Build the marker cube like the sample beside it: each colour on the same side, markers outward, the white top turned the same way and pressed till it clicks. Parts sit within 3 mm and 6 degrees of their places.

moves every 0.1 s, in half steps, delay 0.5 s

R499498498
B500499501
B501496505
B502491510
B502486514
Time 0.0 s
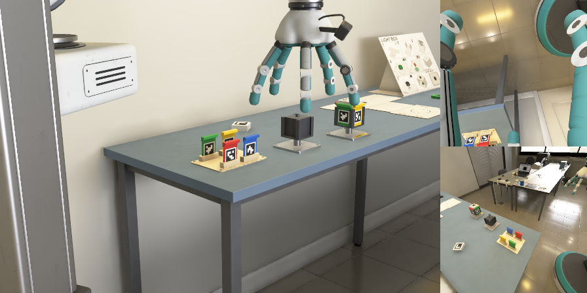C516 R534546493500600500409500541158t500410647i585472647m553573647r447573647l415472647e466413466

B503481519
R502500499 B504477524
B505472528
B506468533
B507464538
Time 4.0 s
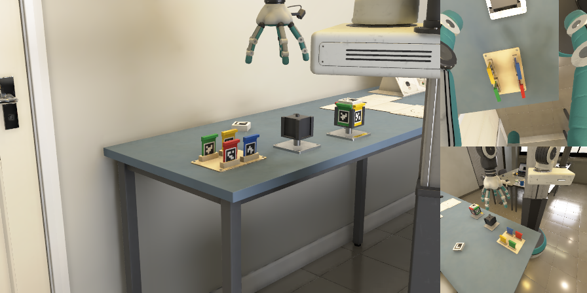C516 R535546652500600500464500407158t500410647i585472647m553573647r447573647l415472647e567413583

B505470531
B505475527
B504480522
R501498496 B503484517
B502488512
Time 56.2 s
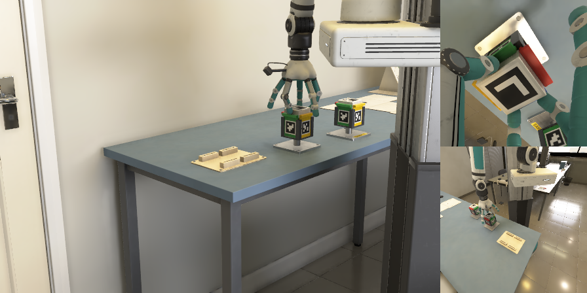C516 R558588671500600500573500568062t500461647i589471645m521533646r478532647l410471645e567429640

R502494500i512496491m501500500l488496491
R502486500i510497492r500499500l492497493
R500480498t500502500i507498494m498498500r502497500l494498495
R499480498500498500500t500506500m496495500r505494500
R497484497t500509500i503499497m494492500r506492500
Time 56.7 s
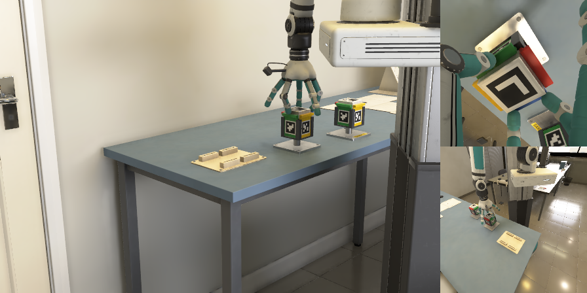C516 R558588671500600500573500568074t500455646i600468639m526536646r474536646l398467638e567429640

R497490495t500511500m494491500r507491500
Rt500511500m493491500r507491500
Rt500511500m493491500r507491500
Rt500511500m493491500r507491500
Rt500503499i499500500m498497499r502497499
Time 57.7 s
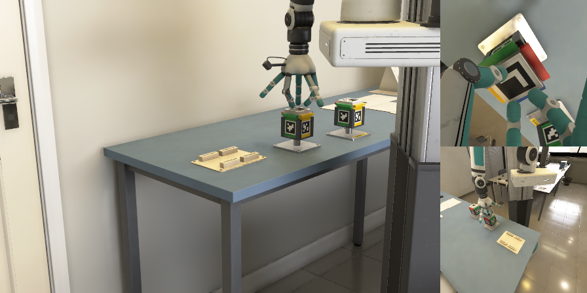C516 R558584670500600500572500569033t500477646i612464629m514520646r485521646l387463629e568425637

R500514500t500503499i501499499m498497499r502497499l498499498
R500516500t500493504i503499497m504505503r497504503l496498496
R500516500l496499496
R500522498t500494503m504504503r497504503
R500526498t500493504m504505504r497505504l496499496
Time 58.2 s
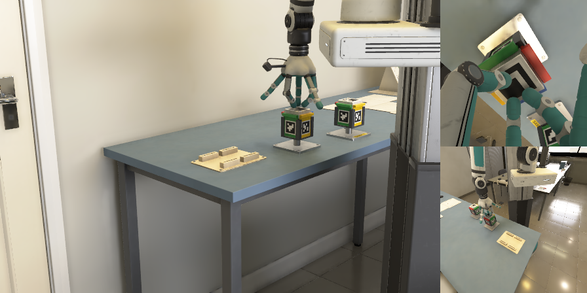C516 R558585670500600500572500569016t500485642i610465632m509513643r490514643l391465633e568426638

R500528498t500492505
Rt500496502i501500499m503503502r498503502l498499498
Rt500500501i499500501m500500501r500500501l500499500
Rt500503499i495501504m499498499r502498499l504501503
Rt500505499i493502505m498497499r503497499l506502505
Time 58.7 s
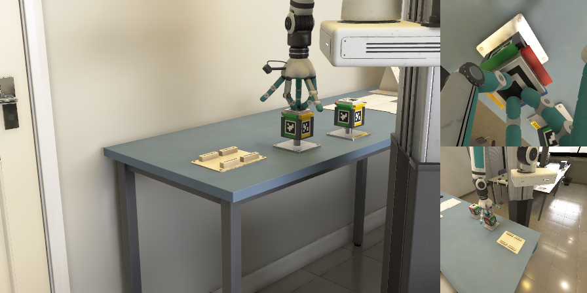C516 R558587670500600501572500569018t500483644i611464630m510514644r489514644l390465632e567428640

R500522498t500508497i493502505m496494498r504495498l506502505
R500508500t500508497i494502505m496494498r504495498l506502505
R502486500t500504499i494502504m498497499r502497499l506502505
R500456498t500498501i494502504m500500501r501500501l504501503
R497428497t500493503i497501502m503504502r498504502l501500500
R489410493t500477506i506498496m512518505r488518505l494498496
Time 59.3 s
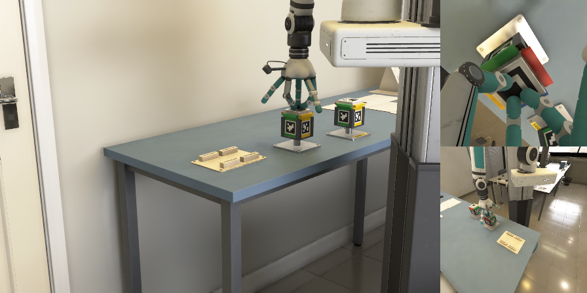C516 R557587670500600500573500569011t500487642i604466636m508512642r492511642l395466636e567428640

R479408493t500466506i512497491m521529505r478532505l491497493
R475416494t500466504i513496489m522531503r476533503
R475434494t500473500i509497492m517523500l494498495
R479456495l496499496
R486478497l496499497
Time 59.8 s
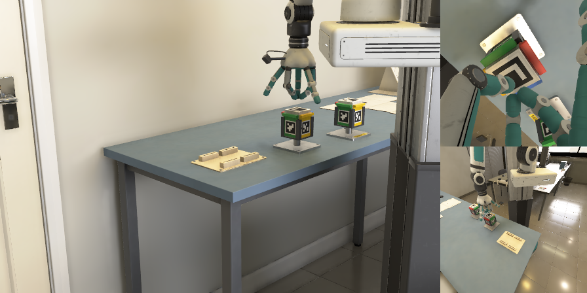C516 R557577670500600500572500569012t500486642i599468640m509511643r492511643l400467640e569422633

R494492499
hold
R500500500l497499497
hold
hold
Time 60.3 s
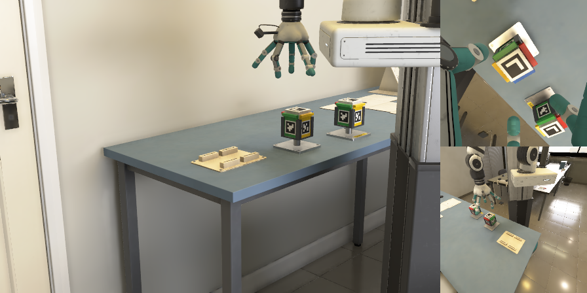C516 R551559668500600501572500569097t500443647i612463630m533545647r466546647l392465634e572412616

hold
hold
hold
hold
hold
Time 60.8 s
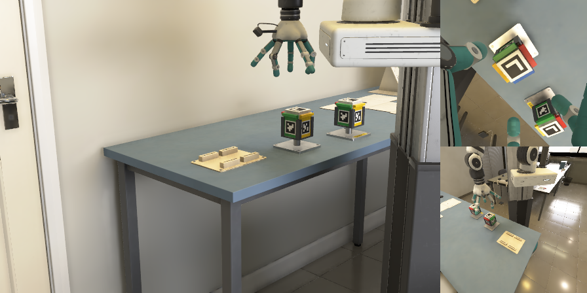C516 R550559669500600500572500569100t500442646i612463629m534547646r466547647l388463629e572412615

hold
hold
hold
hold
hold
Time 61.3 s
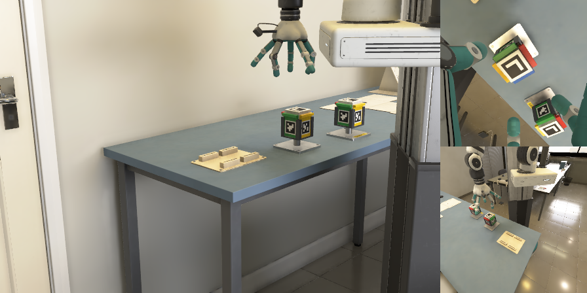C516 R550559669500600500572500569100t500442646i612463629m534547646r466547647l387463629e572412615

done
